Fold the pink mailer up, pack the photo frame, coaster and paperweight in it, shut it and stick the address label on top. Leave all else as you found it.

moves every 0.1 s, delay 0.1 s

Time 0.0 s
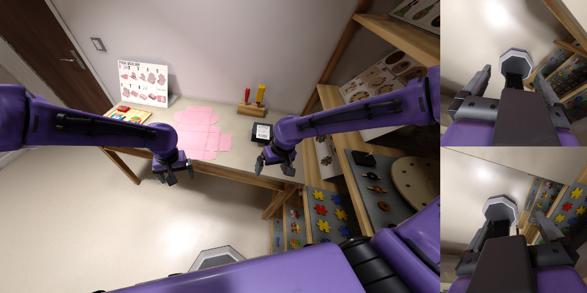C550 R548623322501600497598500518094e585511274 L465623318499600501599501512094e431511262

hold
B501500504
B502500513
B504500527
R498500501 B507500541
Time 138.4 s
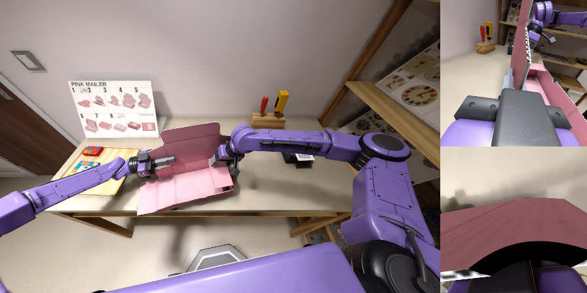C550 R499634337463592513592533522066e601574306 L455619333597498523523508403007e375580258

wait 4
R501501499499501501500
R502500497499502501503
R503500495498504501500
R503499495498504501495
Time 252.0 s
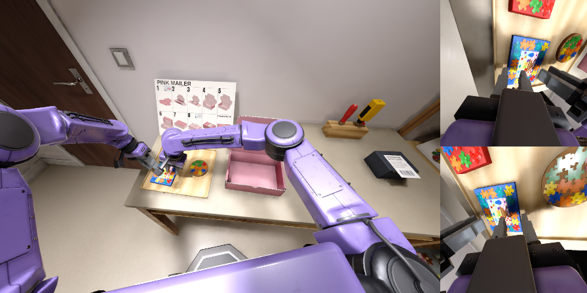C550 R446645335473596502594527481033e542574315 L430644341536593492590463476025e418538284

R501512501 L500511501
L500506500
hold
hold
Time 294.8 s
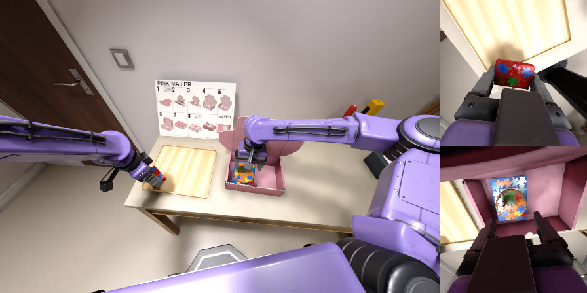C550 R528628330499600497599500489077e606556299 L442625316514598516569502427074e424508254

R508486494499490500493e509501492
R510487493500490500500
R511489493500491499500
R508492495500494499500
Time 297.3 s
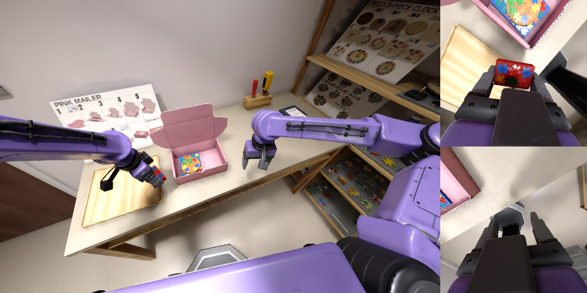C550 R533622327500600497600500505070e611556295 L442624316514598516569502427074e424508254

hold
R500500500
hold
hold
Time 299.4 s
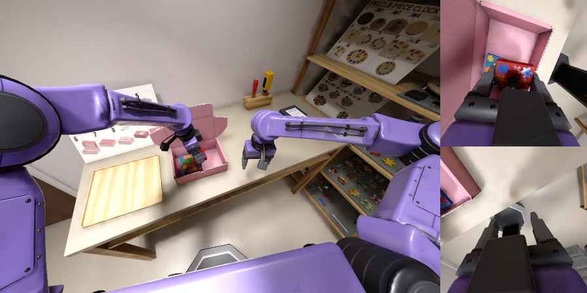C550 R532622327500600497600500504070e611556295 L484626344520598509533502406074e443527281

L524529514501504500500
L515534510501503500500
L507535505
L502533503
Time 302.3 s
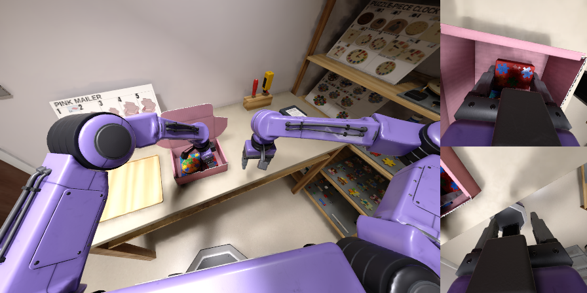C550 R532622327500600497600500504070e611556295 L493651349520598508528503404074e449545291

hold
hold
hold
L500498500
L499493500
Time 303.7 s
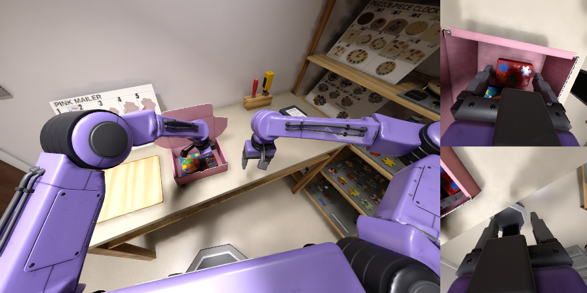C550 R532622327500600497600500505070e611555295 L493648349520598508528502404089e449542290

R500478500e500479500 L500478500e499478500
R500471499e500473499 L500471499e500473499
R500469499e500473499 L500469499e500472498
R500473499e500475500 L500473499e500475499
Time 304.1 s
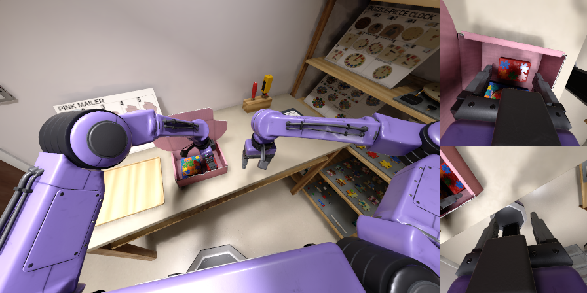C550 R532621327500600497600500504070e611554294 L493647349520598508528503404089e449541290

R500476500e500477500 L500476500e500477500
R500481501e500478501 L500481501e500480501
R499488501e500484502 L500488501e501486502
R499496500
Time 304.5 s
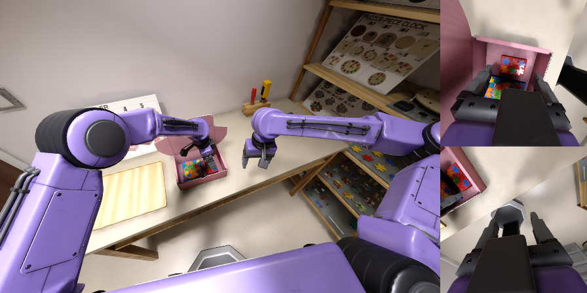C550 R532621327500600497600500504070e611555295 L493646349520598508528503404089e449542290

hold
hold
hold
hold
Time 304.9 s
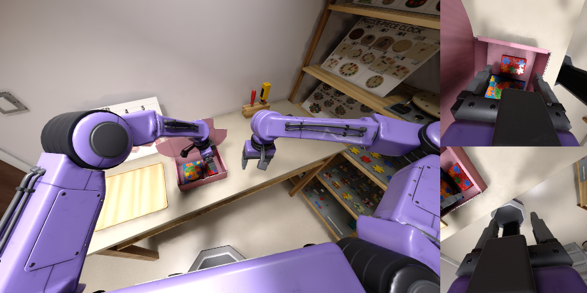C550 R532622327500600497600500504070e611556295 L493648349520598508528502404089e449543290

R500498502501497501503 L496495497500500499496
R500498506502493502496 L493491496501500498491
R500498509503490504500 L490487495501500497500
R499498510503488504491 L489486494501500497494
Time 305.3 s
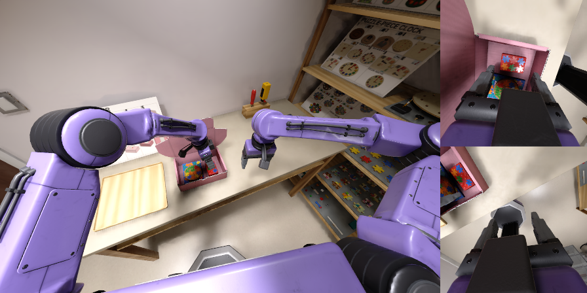C550 R532622328498600499599502512073e612557294 L491645348522597509528503404080e446540289

R498498510504487505500 L488485494501500497500
R498497511504487505500 L486485494501501497497
R498497513505486505493 L483486493502501496500
R497497514505485505496 L481488493502500496496
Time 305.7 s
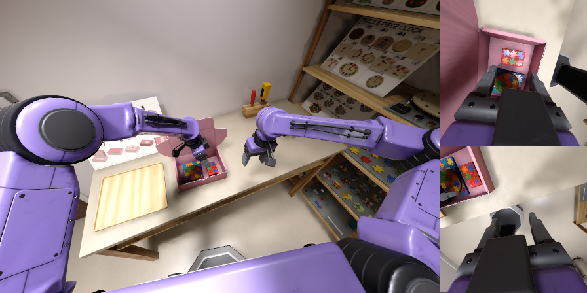C550 R532621332491600503596507529062e614559293 L486640346526596511527503404071e439535286

R496498514505483506500 L479488492502500495500
R496498514505483506497 L478488492501500495495
R496497516505482506500 L476487492502500495500
R496497517505482506497 L475487493502500496496
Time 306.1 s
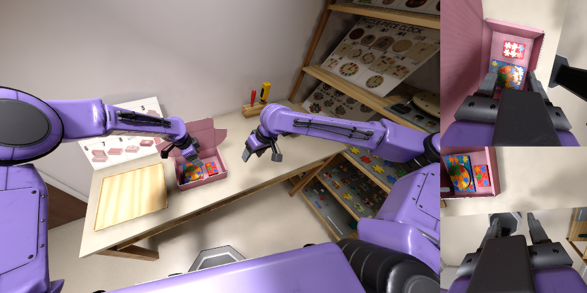C550 R531620337483598506586512549057e615561292 L478635343532594513528504404062e428530283

R496497517505481507500e503510499 L473487493502501495500
R495497517506481507497 L472488493502501495496
R494497518506481508500 L470488493502501495500
R494497520506480507500 L470488494502500495495
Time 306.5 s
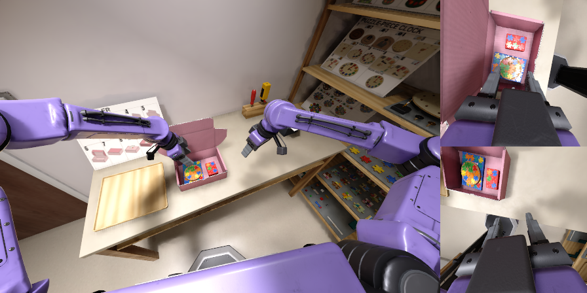C550 R530619343473596507570514570051e615564292 L467630340538591516527506404054e416528277

R495498520506480507500 L471488494502500495500
R495498520506480507496 L472489495502500495500
R495498519506480508500 L471489494502501495500
R494497519506480508500 L469489494502501494496
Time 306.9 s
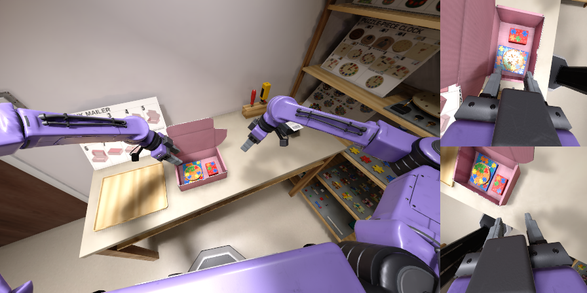C550 R529619351462592506548514586047e614566294 L456626338544588518527507404049e404529270

R494497518506480507500 L468487494502500494500
R494497518506480507496e492510509 L467487494502500495500
R493498517506481507500 L468488497502500495500
R493499517506482507500 L470490500502501495496
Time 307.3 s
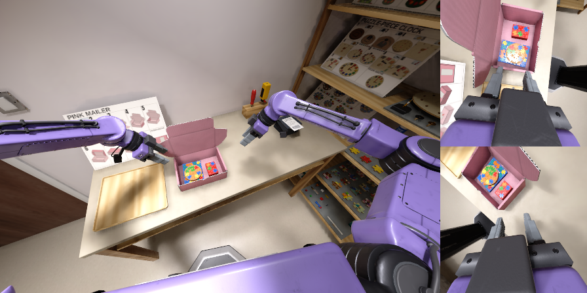C550 R527617357453588501524511597043e612569297 L444621336550584521527508404045e393531262

R493499518506482507500 L471491503502501495500
R493500519505482506497 L473492504502500496500
R492499519505483506500 L476494507502500496500
R491499519505484506500 L481496511502500496500
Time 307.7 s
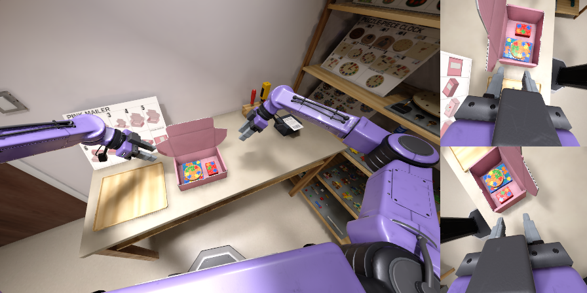C550 R525617364446584495500506600040e606571302 L434618338555580523527509404041e386535257

R490498519505485506500 L487498515501500496500
R489499519504486505500 L491500517501500497503
R487500520504487504500 L494499519501500497500
R484502521504488504500 L495500520501500498496
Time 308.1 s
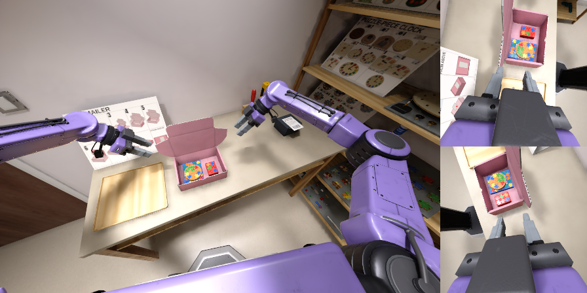C550 R521617372442581489481499598040e597573308 L430617344559578524527509404044e385540260

R483503521504489504500 L496500519501500498500
R485503520503491504500 L497500517
R490502514502494502500 L499500511501500499500
hold
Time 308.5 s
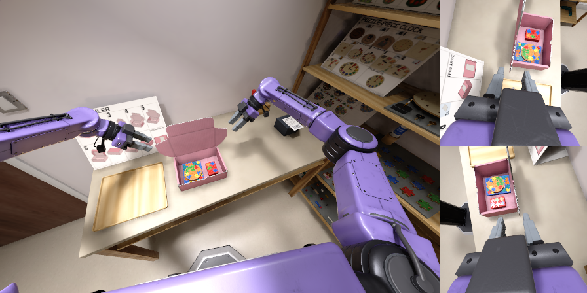C550 R516618379440579485469495595040e585575313 L429617350560576524527509404041e386543264

hold
hold
hold
hold
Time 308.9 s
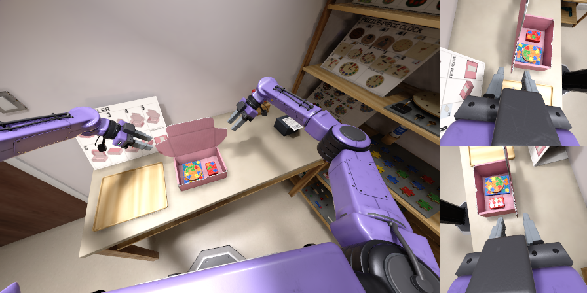C550 R516618380440579485468494595040e584575314 L429617350560576525527509404041e386543265

hold
hold
L500500500
Re500496500
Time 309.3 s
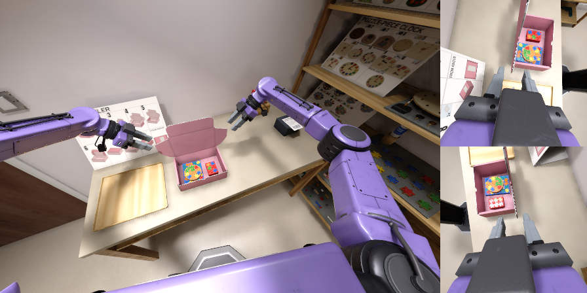C550 R516618380440579485469494595040e584575314 L429617350560576525527509404041e386543264

Re501488501
Re499481500 Le501498501
Re498478499
Re496478500
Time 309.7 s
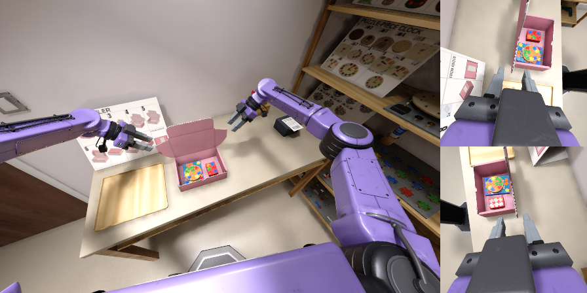C550 R516619379440579485469494595040e584570314 L429618350560576525528509404041e386543265

Re494478500
Re493478500
Re491479500
Re490480499
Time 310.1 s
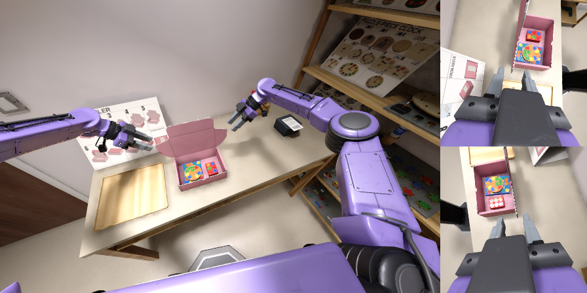C550 R516619379440579485469494595040e581562314 L429618350560576525527509404041e386543265

Re489482499
hold
hold
hold
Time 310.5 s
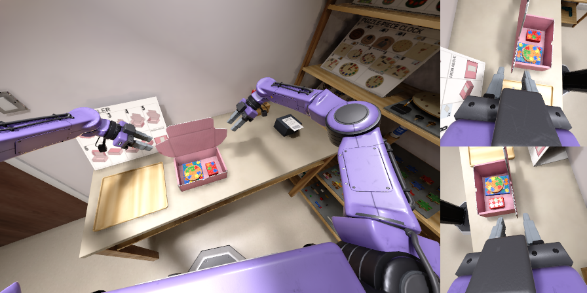C550 R516619380440579485469494595040e578557314 L429618350560576525527509404041e387543265

R497503501500500500497 L502503502500500500497
R493507501500500500493 L503507503500500500492
R489511502 L505511505
R487514502499500500495 L507513506500500500495
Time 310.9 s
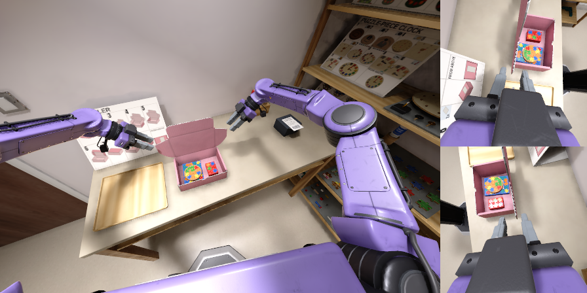C550 R514621380440579485469494595033e576559315 L430620351560576525527509404033e387544266

R486515501 L509514506
R486516499500500500495 L510515505500500500496
R486515498 L511515504
R487515497500500500496 L511514504500500500496
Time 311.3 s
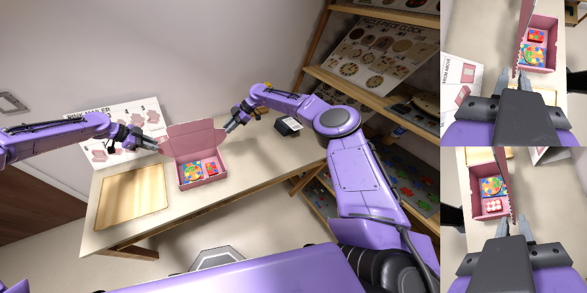C550 R509627380440579484468495595023e572562316 L433625353560576524527509404024e389546270

R489513497 L510512503
R492511497 L508510503
R496506498 L505506502
hold
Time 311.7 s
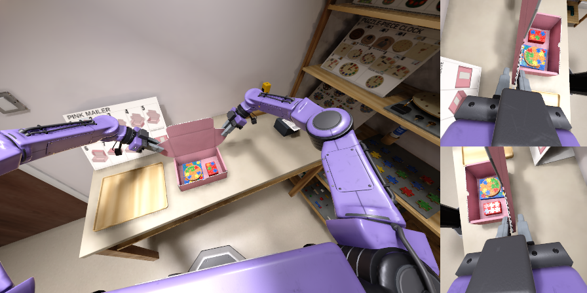C550 R505631379440579484469495595019e571564316 L437630354560576524527509404020e390548272

L501499500
hold
R500499500500500500493 L500500500500500500493
L500500500
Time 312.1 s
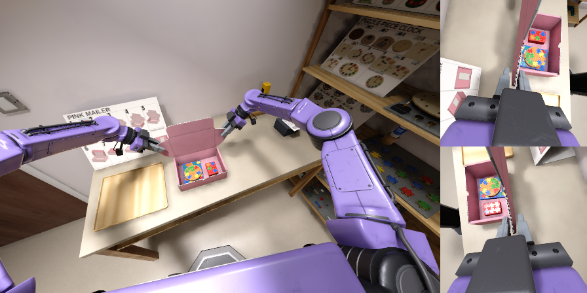C550 R505631379440579484469495595013e571564317 L437629354560576524527509404012e390548273

R500500500500500500495 L500500500500500500496
hold
R500500500500500500497 L500500500500500500497
hold
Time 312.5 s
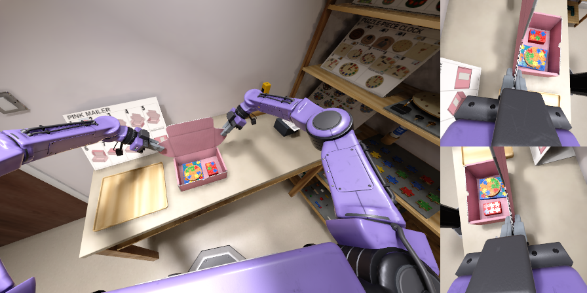C550 R505631379440579484469495595007e571564317 L437629354560576524527509404007e390548273

hold
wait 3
R500500499501503500500 L500500499500497500500
R500500498501506501500 L500500499500494499500
R500500497500508501500 L500500498500492499500
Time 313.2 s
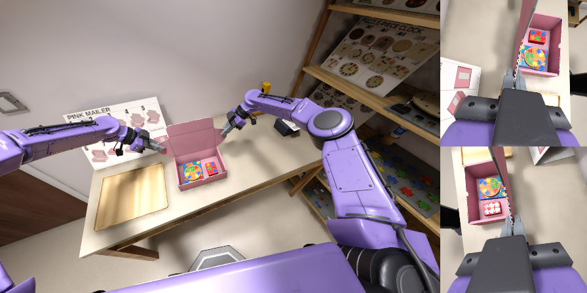C550 R505631379440579486472495596006e572562316 L437629354560576526530509405007e390548272

R501500497500509500500 L501500497501491499500
R501500496500509500500 L501500497501490500500
R501501496500510501500 L502500496501489500500
R501501495500511501500 L503500496500489500500
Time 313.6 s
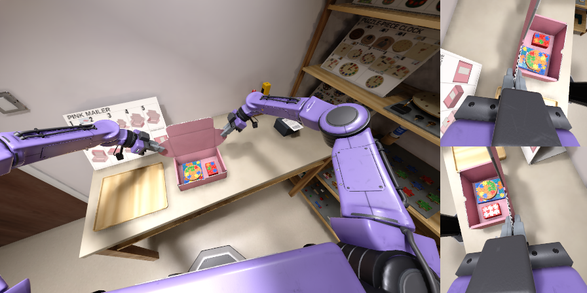C550 R506631377438578494483495598006e577559314 L438630354556575534542509410007e389545269

R501502495500512501500 L504500495500488499500
R500502495500513501500 L504500496500487499500
R499501495500513501500 L504500496501487499500
R499501495500514501500 L504500496501487500500
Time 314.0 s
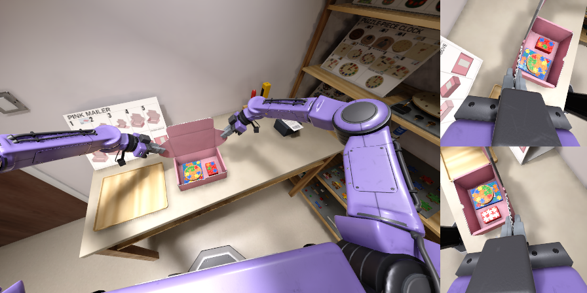C550 R505631375437577504499494600006e582554312 L439630352551575543556509417007e389541267

R499501494500514501500 L504500496501486500500
R499501494500515501500 L505500496501485500500
R499501494501515501500 L506500496501485499500
R499501494501515501500 L506501496501485499500
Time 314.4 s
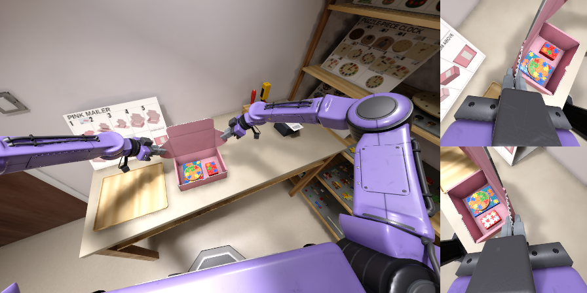C550 R505631373437576517518494598006e585548309 L441630351542574553570510429007e391536265

R499502494501515501500 L506501496502485499500
R498502493500516501500 L506501496502484500500
R498502493501516501500 L507501496502484500500
R497502494501516502500 L507501496502484499500
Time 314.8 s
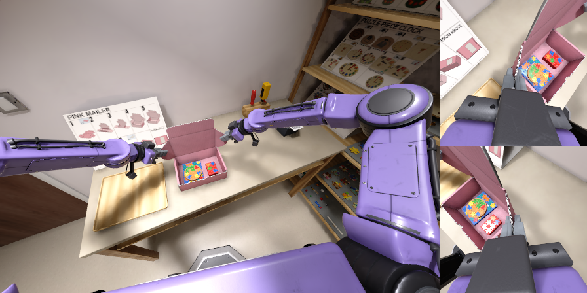C550 R504632371441575530538493592006e585542307 L443630350531572562583511445007e395532265

R497502494501516502500 L508501497502484499500
R496502494501516502500 L507501497502484499500
R496502494501516501500 L507501497502484499500
R496503494501516502500 L507501498502484499500
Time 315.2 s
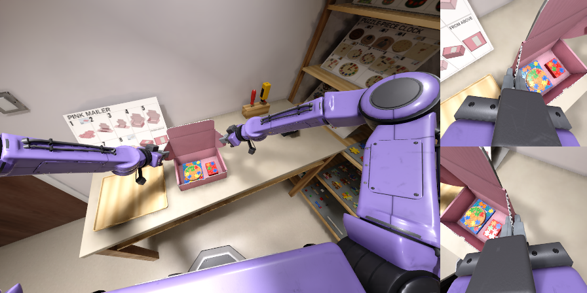C550 R503632369446572543556493582006e580536305 L445630350519570569593511464007e401528268

R496504494501516502500 L507501498502484499500e517496510
R496504495501515502500 L507501498503484499500
R495504495501515502500 L507502498503484499500
R495504496501515502500 L507502499503485499500
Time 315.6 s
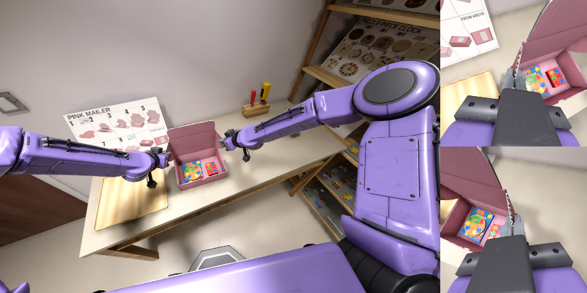C550 R501632367453570555572494569006e573532304 L447631350505567574598510484007e407527271

R495504496501515502500 L507502499502485499500
R496504496500514502500 L507501499502486498500
R495504496500514502500 L506501499503486498500
R495504496501514502500e478499499 L507501500503486498500
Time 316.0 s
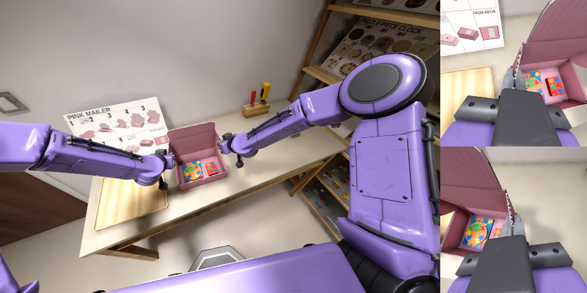C550 R500633365462568563584496554006e564530304 L449631350492565576600508503007e414527275

R494504496501513502500 L506501500503487499500
R494503497501512502500 L506501501503487499500
R494502498500512503500 L505501501503488499500
R495502498501511502500 L505501501502489498500
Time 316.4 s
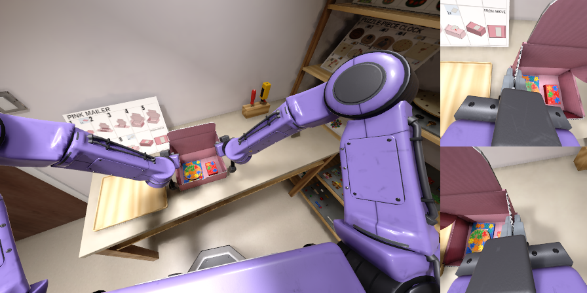C550 R498633364472565570592498539006e557529303 L451631350480562576598506520007e421528279

R495502499501511502500 L505501501502489498500
R495502499501510502500 L505501501502490499500
R495502499501509503500 L504501501502491499500
R495502499501508502500 L504501501502492499500
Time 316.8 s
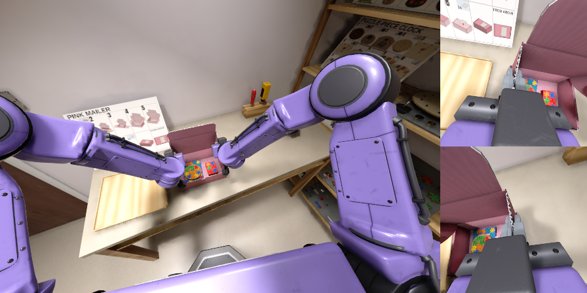C550 R497633363480564574597501526006e551529303 L452631351471561574594504533006e426529281

R495503499500507502500 L504501500502493499500
L502501500501495499500
hold
R498502501500500500500
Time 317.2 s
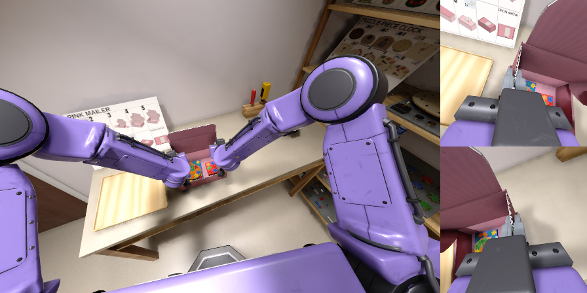C550 R496633363484563576598502519006e548530303 L452631351467560573592502540006e428530283

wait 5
L500500501
hold
hold
R498502500 L500501501501500501500
R498502499502499501500 L501501500503500501500
R499503498504499502500 L501502498504500501500
R499504497505499502500 L501503497505500502500
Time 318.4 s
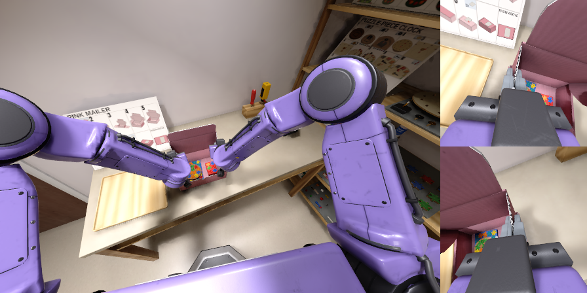C550 R496633363483561577598503520006e548530303 L453631351467558575592502540006e430530283

R500505497505500502500 L501504496505500502500
R500505497505500501500 L501505497505500502500
R500505497506500501500 L501505497505500502500
R500505497506499502500 L501505497505500502500
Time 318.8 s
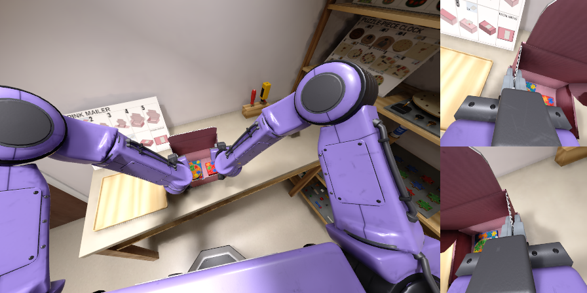C550 R497635362482555581598503520006e546532304 L453633349465552578592501540006e434532285

R499505496505499502500 L501505497505500502500
R499505496505499502500 L502505497505500502500
R499505497505500501500 L502505497506500502500
R499505497505500502500 L502505497506501502500
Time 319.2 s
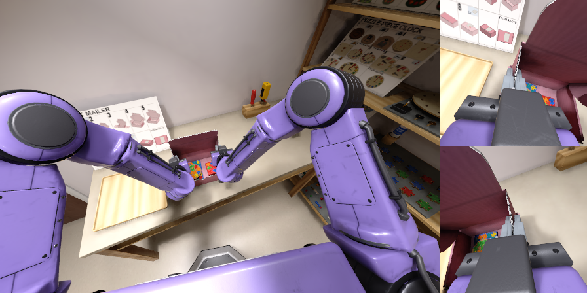C550 R497636360480548585598504521006e542535304 L454634348464545582592501540006e440534286

R499505497505499502500 L501504497505501502500
R499505498505499502500 L501504497505500502500e509509506
R499505498505499501500 L500504497505500502500
R499505498505500501500 L501505497505500502500e507511506
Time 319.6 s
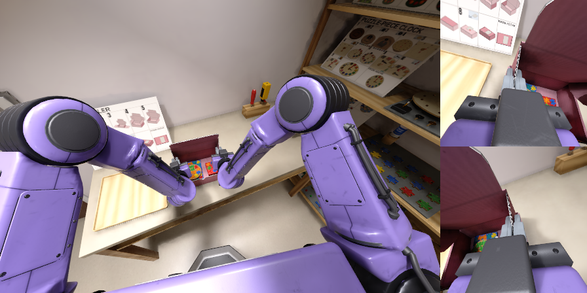C550 R497638359479542588598505521006e538538305 L454635346463538585592500539006e444538288

R499505497506500502500e490512503 L500505497505500502500
R499505497506500502500 L501505497505500502500e507513505
R499505497506499502500e494513504 L501505498506500502500
R500505497505499501500 L501505498506500502500e508514505
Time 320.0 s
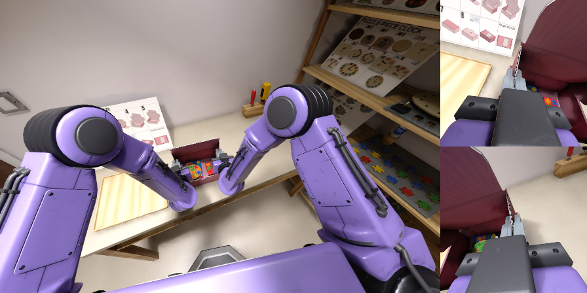C550 R497639358478534591598506521006e535542306 L454637345463530588592499539006e447542290

R500505497505499501500e494513504 L501505498505500502500
R500506497505500501500 L501505497505500502500e507513505
R499506497506500502500e493515504 L501505497505501502500
R500506498505500502500 L501505498505500502500e507514504
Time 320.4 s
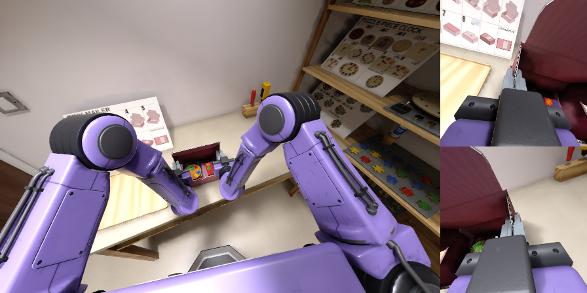C550 R498641357477527594597506522006e532547307 L455639344462523590592499539006e451547292

R500505498505499502500e495515504 L501505499505500502500
R500505498505499501500e495515503 L501505499506500502500e507515504
R500506498506500501500 L501505499506501502500
R500506499506500502500e495516502 L501506498505500502500e505516503
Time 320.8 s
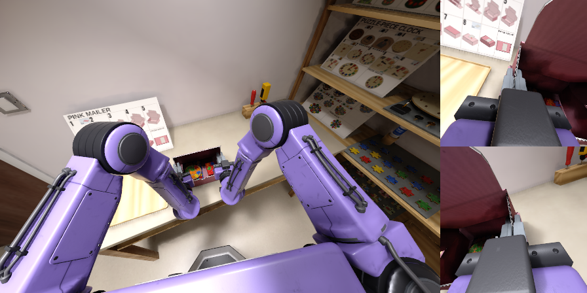C550 R498643356476520595597506523006e530552308 L455641343462515591592498539006e454553293

R500505499506500502500e497516503 L501506498505500501500
R500505499505500502500 L501505498505500501500e504515503
R500504499504500501500e499513503 L501505498505501502500
R499503499503500501500 L501504498e502510502
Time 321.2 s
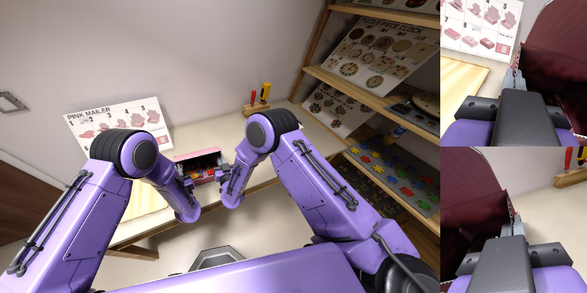C550 R498645355476512596597507524006e528558309 L455642342462508592592497538006e456558294

hold
L501501499500500500500
hold
hold
